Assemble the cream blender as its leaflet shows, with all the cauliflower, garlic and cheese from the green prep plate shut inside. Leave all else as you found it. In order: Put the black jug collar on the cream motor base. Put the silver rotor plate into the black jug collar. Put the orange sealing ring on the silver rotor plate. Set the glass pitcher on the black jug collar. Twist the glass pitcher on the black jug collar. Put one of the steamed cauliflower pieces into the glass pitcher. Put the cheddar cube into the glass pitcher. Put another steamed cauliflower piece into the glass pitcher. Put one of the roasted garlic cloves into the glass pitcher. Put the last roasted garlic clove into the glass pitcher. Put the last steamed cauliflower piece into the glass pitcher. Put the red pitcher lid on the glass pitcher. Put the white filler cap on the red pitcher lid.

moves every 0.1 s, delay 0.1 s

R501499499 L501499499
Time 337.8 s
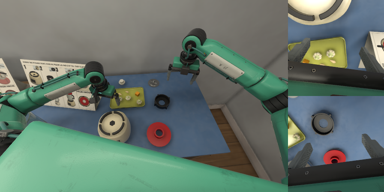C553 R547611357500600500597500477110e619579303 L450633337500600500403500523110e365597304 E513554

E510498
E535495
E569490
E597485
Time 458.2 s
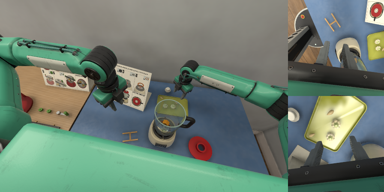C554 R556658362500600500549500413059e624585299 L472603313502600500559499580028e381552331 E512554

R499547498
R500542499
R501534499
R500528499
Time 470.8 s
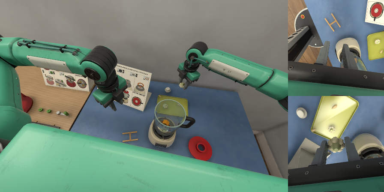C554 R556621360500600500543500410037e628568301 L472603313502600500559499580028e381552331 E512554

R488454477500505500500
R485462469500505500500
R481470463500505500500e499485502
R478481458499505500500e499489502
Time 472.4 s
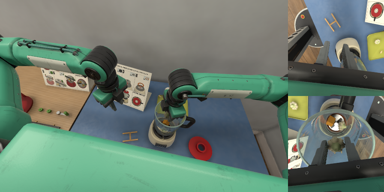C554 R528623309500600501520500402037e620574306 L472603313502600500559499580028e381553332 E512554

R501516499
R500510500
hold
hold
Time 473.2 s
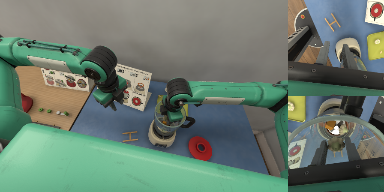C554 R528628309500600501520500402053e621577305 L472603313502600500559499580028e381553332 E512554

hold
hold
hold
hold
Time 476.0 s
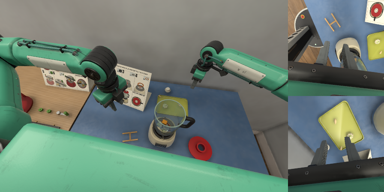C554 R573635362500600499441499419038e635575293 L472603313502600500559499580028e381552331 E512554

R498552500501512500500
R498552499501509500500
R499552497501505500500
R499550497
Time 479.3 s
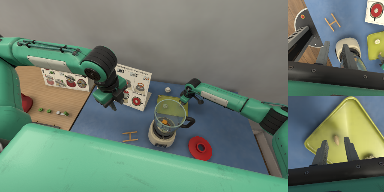C554 R572682362500600500431500428035e626597292 L472603313502600500559499580028e381552331 E512554

hold
hold
hold
hold
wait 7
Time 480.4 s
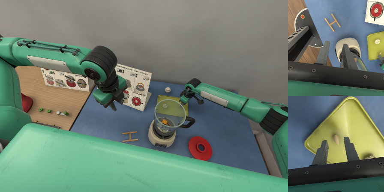C554 R572682362500600500431500428035e626597292 L472603313502600500559499580028e381552331 E512554

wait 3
R500500499
R500502499
R500504499
R501505499
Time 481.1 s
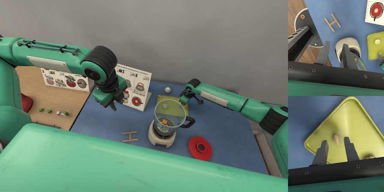C554 R572683362500600500431500428035e626597292 L472603313502600500559499580028e381552331 E512554

R501505499
R501505499
R500505499
R500505499
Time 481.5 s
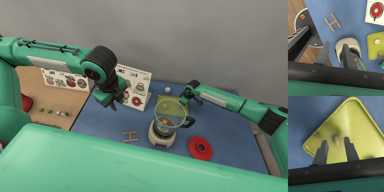C554 R573686362500600500431500428035e625598291 L472603313502600500559499580028e381552331 E512554

R500505499
R501505499501500500500
R501505499
R501505498
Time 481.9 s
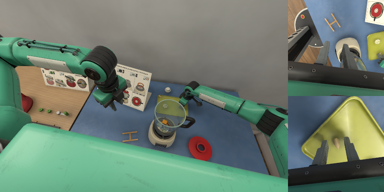C554 R573689362500600501431500428035e624599291 L472603313502600500559499580028e381552331 E512554

R500506498
R501506499
hold
R500500499
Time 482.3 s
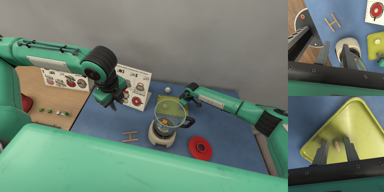C554 R573691362500600500431500428035e624601291 L472603313502600500559499580028e381552331 E512554

hold
hold
R500499499500500500497
hold
R500499499500500500497
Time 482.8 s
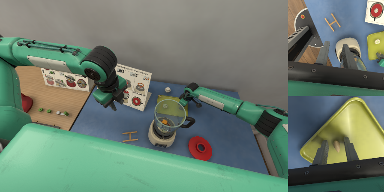C554 R573691362500600500431500428031e624601291 L472603313502600500559499580028e381552331 E512554

R500499499500500500497
hold
R500499499500500500497
hold
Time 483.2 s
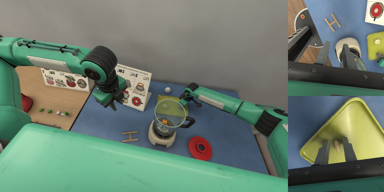C554 R573691362500600500431500428026e624601291 L472603313502600500559499580028e381552331 E512554

R500499499500500500497
hold
R500499499500500500497
hold
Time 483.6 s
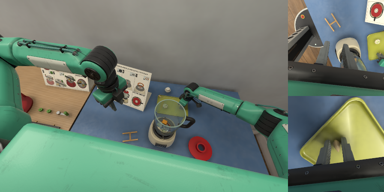C554 R573691362500600500431500428020e624601291 L472603313502600500559499580028e381552331 E512554

R500499499501500500497
hold
R500499499500500500497
hold
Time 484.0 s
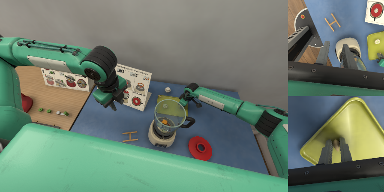C554 R573691362500600500431500428015e624601291 L472603313502600500559499580028e381552332 E512554

R500499500500500500497
hold
R500499499
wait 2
R500493499
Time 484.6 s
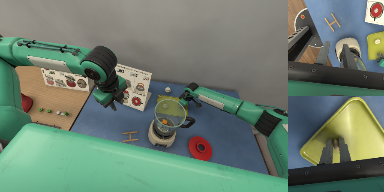C554 R573691362500600500431500428014e624601291 L472603313502600500559499580028e381552331 E512554

R500486499
R500477499
R500471498
R499462499
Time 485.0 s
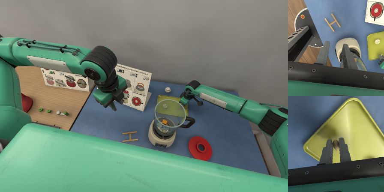C554 R573682362500600501431500428014e627597291 L472603313502600500559499580028e381552331 E512554

R500457500
R501451500
R501448499
R500446499e509474503
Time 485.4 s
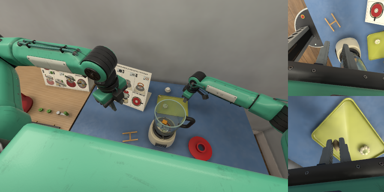C554 R573659362500600501431501428014e632588291 L472603313502600500559499580028e381552331 E512554

R499446498
R501446499
R501449499499499500500
R501448499500497500500
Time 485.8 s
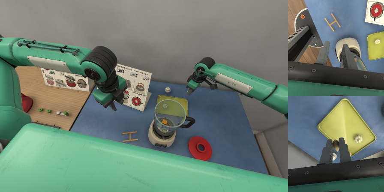C554 R573637362500600501432500427014e635578291 L472603313502600500559499580028e381553332 E512554

R500447498500495500500
R496447495499495500500
R492448491499495500500
R486451484500494500500
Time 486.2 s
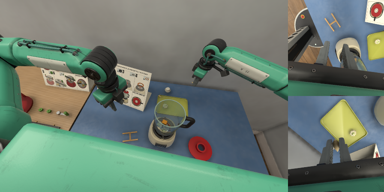C554 R571615359500600500437500422014e636568292 L472603313502600500559499580028e380553331 E512554

R482455477500494500500
R477464470499495500500
R472472466499495500500
R468481462500495500500
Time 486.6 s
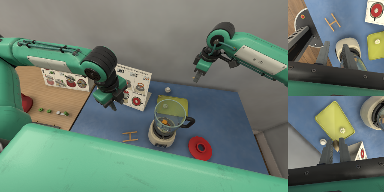C554 R563602349500600500443500418014e636562294 L472603313502600500559499580028e380553332 E512554

R466488460500495500500e493493508
R465495460499495500500
R464498459499495500500
R465499459499495500500
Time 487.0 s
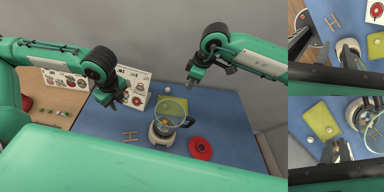C554 R546598330500600501450501413014e633560298 L472603313502600500559499580028e381552332 E512554

R466500458499494501500
R467504459500494501500
R468511460500495500500
R473524468500496500500
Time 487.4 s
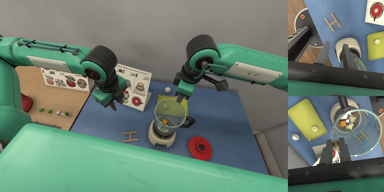C554 R534601315500600501457501410014e625562305 L472603313502600500559499580028e381552332 E512554

R480536476499496500500
R490541486
R497539494
R500534497500500501500
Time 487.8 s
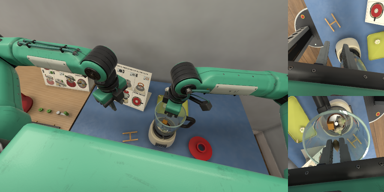C554 R529617309501600500460500408014e621572306 L472603313502600500559499580028e381552331 E512554

R501529498
R500522499
R500515500
R500507500
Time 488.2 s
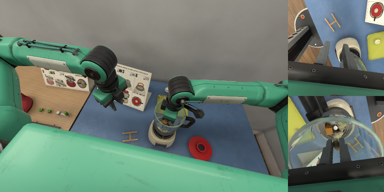C554 R528627309500600500460500408014e621578305 L472603313502600500559499580028e381552332 E512554

R500502499
hold
hold
R500499499500500500516
hold
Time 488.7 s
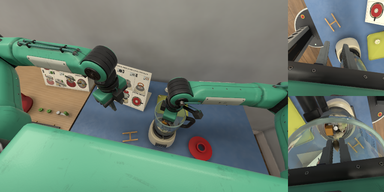C554 R528628309500600500460500408024e621578304 L472603313502600500559499580028e381552332 E512554

hold
hold
R501500498
hold
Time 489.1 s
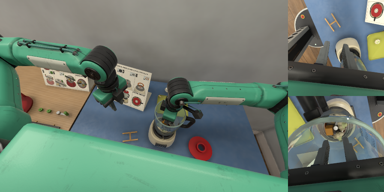C554 R528628309500600500460500408030e621578304 L472603313502600500559499580028e381552332 E512554

hold
hold
hold
hold
R500499499
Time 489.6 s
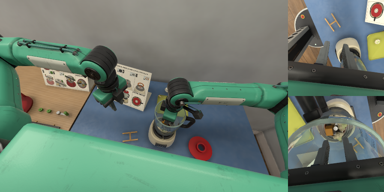C554 R528628309500600500460500408030e621578304 L472603313502600500559499580028e381552332 E512554

R500498499
R501492499e501492501
R501484498
R501476498
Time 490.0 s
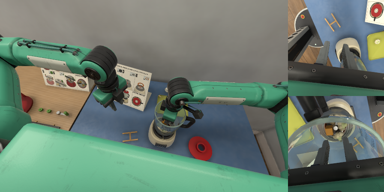C554 R529625309500600500460500408030e621576305 L472603313502600500559499580028e381553332 E512554

R501468499
R502459501
R504455506501501500500
R507458519500503500500
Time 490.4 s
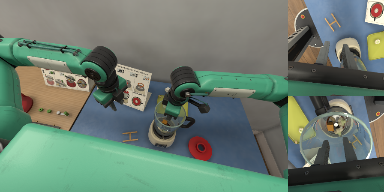C554 R529611309500600500460500408030e621567307 L472603313502600500559499580028e381553332 E512554

R510466534500506500500
R513479545500507500500
R515491550500507500500
R517497553500507500500
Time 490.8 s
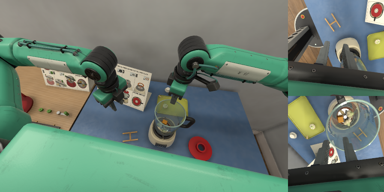C554 R534599325500600500452500412030e623561306 L472603313502600500559499580028e381553332 E512554

R517499552501507500500
R516499552501507500500
R515500552501507499500
R514505551501507499500
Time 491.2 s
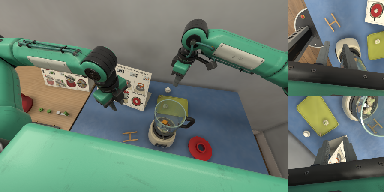C554 R541599351500600499442499418030e621560307 L472603313502600500559499580028e381553332 E512554

R513511550501507500500
R511520546501507500500
R509529542501507500500
R504539534502507500500
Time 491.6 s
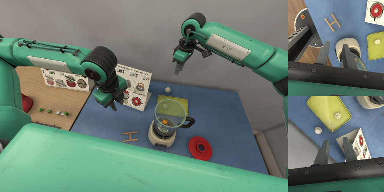C554 R546607371499600499434499425030e616563310 L472603313502600500559499580028e381553331 E512554

R501546527502507500500
R498551518501507499500
R497555511501507499500
R495558505501505500500
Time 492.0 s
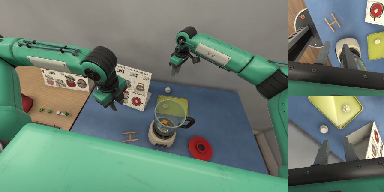C554 R545628380500600500426500432030e610573313 L472603313502600500559499580028e381553331 E512554

R494558502
R492557501501501500500
R492555502
R490554503
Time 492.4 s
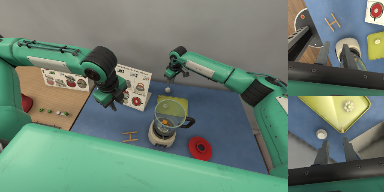C554 R543649382500600500425500434030e604584312 L472603313502600500559499580028e381553331 E512554

R490552504
R487546505
R487538506
R487531504
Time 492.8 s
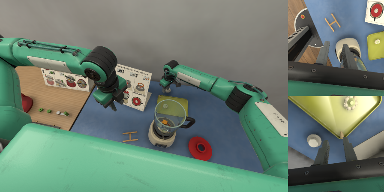C554 R537673384500600500425500434030e594594313 L472603313502600500559499580028e381553331 E512554

R488524503
R491518502
R494512501
R497506500
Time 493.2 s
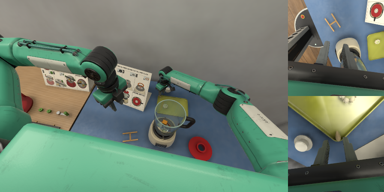C554 R533681386500600500425500434030e586598314 L472603313502600500559499580028e381553331 E512554

hold
hold
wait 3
R501499498
hold
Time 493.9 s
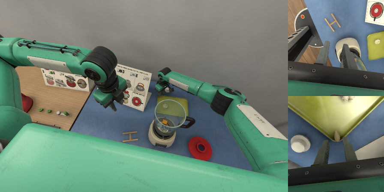C554 R533682386500600501425500434030e586598314 L472603313502600500559499580028e381553331 E512554

hold
R501499499500500500497
R501500498
R500502498
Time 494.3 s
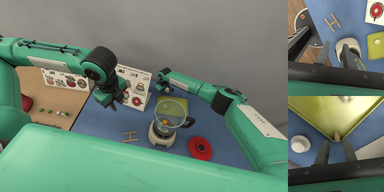C554 R533682386500600500425500434027e586598314 L472603313502600500559499580028e381553331 E512554

R500505497
R499505498
R500505498
R500504498500500500497
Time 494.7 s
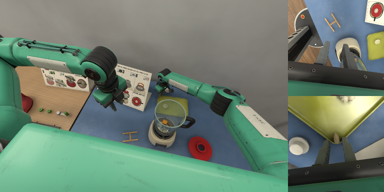C554 R533684386500600500425500434027e585599313 L472603313502600500559499580028e381553331 E512554

R500505498
R500505498
R501505498
R501504499
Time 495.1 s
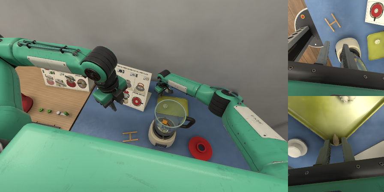C554 R533687385500600500425500434024e584600313 L472603313502600500559499580028e381553331 E512554

R501503499
R501502499
R501502499
R500502499
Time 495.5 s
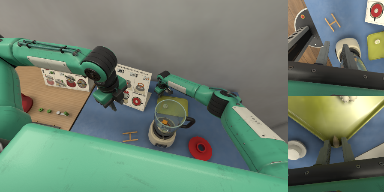C554 R533688385500600500425500434024e583601313 L472603313502600500559499580028e381553331 E512554

hold
hold
R501499499
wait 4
R501499499501500500497
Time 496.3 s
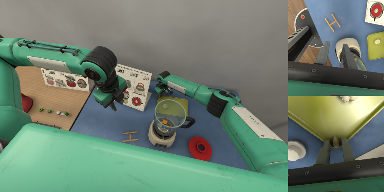C554 R533689385500600500425500434024e582601313 L472603313502600500559499580028e381553331 E512554

hold
hold
R501500498500500500497
hold
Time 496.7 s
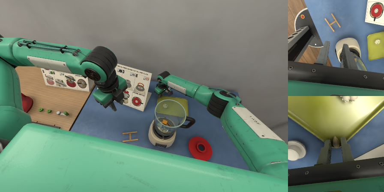C554 R533689386500600501425501434019e583601313 L472603313502600500559499580028e381553331 E512554

R501500498500500500497
hold
R501500499500500500497
hold
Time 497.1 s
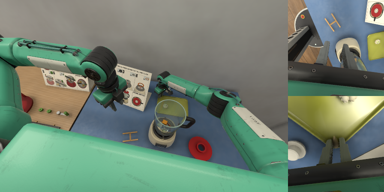C554 R533689386500600501425501434013e583601313 L472603313502600500559499580028e381553331 E512554

R501500499500500500497
hold
hold
hold
